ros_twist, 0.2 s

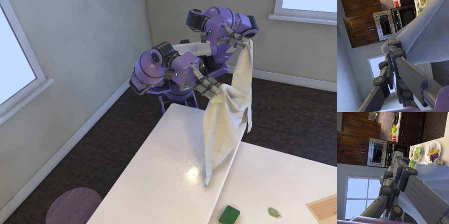R 816 -158 546, 89 41 -21, -19 -8 -98, 0. L 581 82 546, 85 49 -17, -14 -10 -99, 0. Camera 1471 -482 1111, -73 18 -66, 32 94 -10

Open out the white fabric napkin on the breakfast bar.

right_twist: {linear: {x: -0.001, y: -0.001, z: 0.002}, angular: {x: 0.05, y: 0.03, z: -0.02}}
right_gripper: {position: 0.000}
left_twist: {linear: {x: -0.001, y: 0.013, z: -0.009}, angular: {x: -0.21, y: -0.13, z: 0.08}}
left_gripper: {position: 0.004}
